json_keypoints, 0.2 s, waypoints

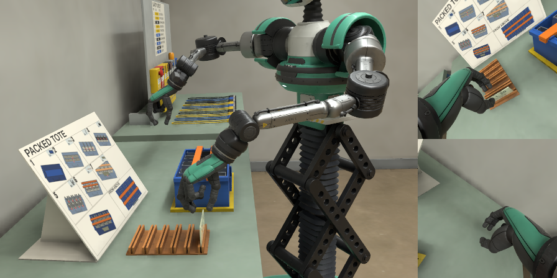R 480 -265 177, 0 0 -100, 82 -58 0, 24, tips 15 27 124, 23 66 125, 6 66 125, -10 40 66, -21 39 60. L 611 330 95, 0 0 -100, -87 50 0, 24, tips 15 -28 124, 23 -66 125, 6 -66 125, -10 -40 66, -21 -39 59. Base. Camera 1016 1205 507, -43 -87 -25, -89 45 -4
{"right": {"points": [480.4, -264.8, 297.5, 462.3, -251.8, 177.5, 498.2, -277.3, 177.4], "thumb": [15.0, 26.9, 124.0], "index": [23.4, 66.0, 125.4], "middle": [6.5, 65.9, 124.9], "ring": [-9.6, 40.4, 66.3], "little": [-21.5, 39.2, 59.9]}, "left": {"points": [611.0, 329.8, 214.9, 592.1, 340.9, 94.9, 629.8, 319.2, 94.9], "thumb": [15.2, -27.6, 124.2], "index": [23.5, -66.2, 125.5], "middle": [6.0, -66.1, 125.1], "ring": [-9.5, -40.3, 66.0], "little": [-21.0, -38.6, 59.2]}, "base": [0.0, 0.0, 0.000]}

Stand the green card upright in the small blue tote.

{"right": {"points": [480.5, -264.7, 297.7, 462.4, -251.6, 177.7, 498.5, -277.2, 177.6], "thumb": [15.2, 26.8, 124.0], "index": [23.4, 66.2, 125.4], "middle": [6.5, 65.2, 124.7], "ring": [-9.6, 40.4, 66.4], "little": [-21.1, 39.1, 59.5]}, "left": {"points": [611.0, 330.8, 207.5, 594.6, 340.5, 87.6, 627.4, 321.7, 87.5], "thumb": [15.2, -32.6, 124.2], "index": [23.5, -61.2, 125.5], "middle": [6.0, -61.1, 125.1], "ring": [-9.6, -40.5, 65.3], "little": [-21.1, -38.7, 59.0]}, "base": [0.1, -0.1, 0.000]}
